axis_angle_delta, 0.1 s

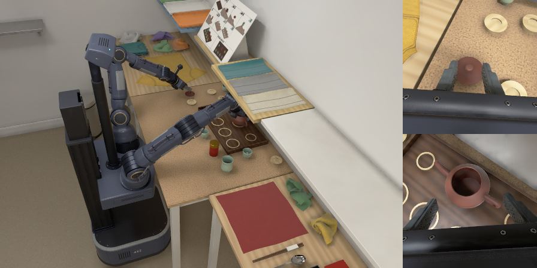R 680 -39 900, 43 40 -81, 67 -74 0, 108. L 515 374 861, 72 19 -67, 26 -97 0, 40. Base. Camera -40 -1308 1993, 28 70 -65, 94 -34 3

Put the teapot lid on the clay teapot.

right position: -2.1 -2.5 0.4; rotation: 0.03 -0.15 -0.99 6.1; gripper: 11.0
left position: 0.5 0.1 -0.7; rotation: 0.20 -0.98 0.00 0.4; gripper: 3.6
base: 0.0 0.0 0.0
